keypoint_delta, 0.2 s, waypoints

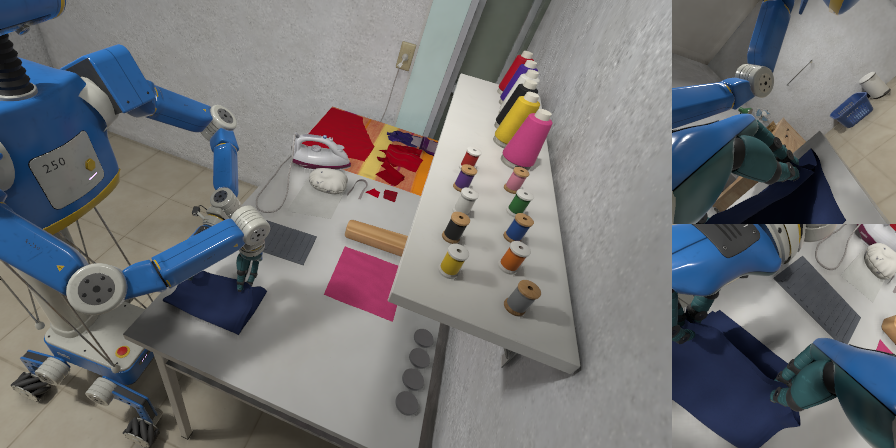R -117 846 625, -15 85 -51, 24 53 81, 0, tips 15 39 125, 21 52 126, 3 48 126. L -268 854 653, -15 85 -51, 24 53 81, 0, tips 15 -37 126, 24 -46 124, 3 -51 127. Base. Camera 917, 11 68 73, 99 -16 0

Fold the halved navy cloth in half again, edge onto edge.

R507528531496482479496486477t502522492i499484493m502494497 L508528531495489480493479476t502474491i496510496m502509495 B500500500
